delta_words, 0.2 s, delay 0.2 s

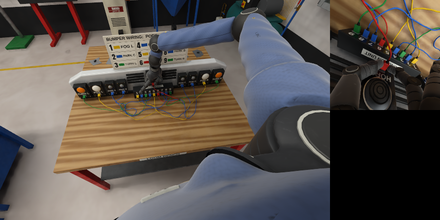R -86 759 816, -10 97 23, -82 5 -57, 64, tips 0 -15 175, 15 125 157, -15 17 177. Base. Head -30 53. Camera 1752, 0 80 60, 100 0 0

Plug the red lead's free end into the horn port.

R away 2 tipaway 0 open 16t500487499i500501499m500509499 B500500500
